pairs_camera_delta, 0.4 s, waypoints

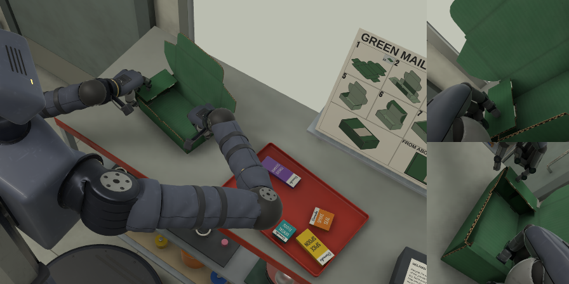R -34 -29 1635, 11 43 89, -62 -67 40, 6, tips 13 27 125, 17 51 122, 6 45 58, -10 43 56, -22 42 51. L -217 -141 1660, 18 34 92, -58 79 -18, 28, tips 15 -17 125, 15 -76 126, 6 -44 74, -10 -40 66, -21 -39 60. Base. Camera 1370, 1 -56 -83

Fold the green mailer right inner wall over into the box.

R: position x=+1 y=+8 z=-5 rotation rx=-4.2 ry=+2.1 rz=+0.2 grip=-6 thumb thumb_x=+4 thumb_y=+20 thumb_z=-5 index index_x=+0 index_y=-3 index_z=-1 middle middle_x=+1 middle_y=+0 middle_z=+4 ring ring_x=+0 ring_y=+0 ring_z=+0 little little_x=+0 little_y=+0 little_z=+0 | L: position x=+2 y=+0 z=+2 rotation rx=-0.2 ry=-0.3 rz=+0.2 grip=-2 thumb thumb_x=+0 thumb_y=+0 thumb_z=+0 index index_x=+0 index_y=+3 index_z=+0 middle middle_x=+0 middle_y=+0 middle_z=+0 ring ring_x=+0 ring_y=+0 ring_z=-1 little little_x=+0 little_y=+0 little_z=+0 | base forward=+0 left=+0 turn_left=+0.0
